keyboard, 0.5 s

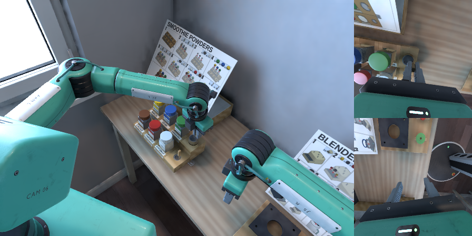R 174 623 275, 0 100 0, -58 0 -82, 59. L 92 685 524, 9 99 8, 64 0 -77, 8. Base. Camera 1624, 2 75 66, 100 -2 0

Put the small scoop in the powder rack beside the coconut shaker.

L> f7 x2
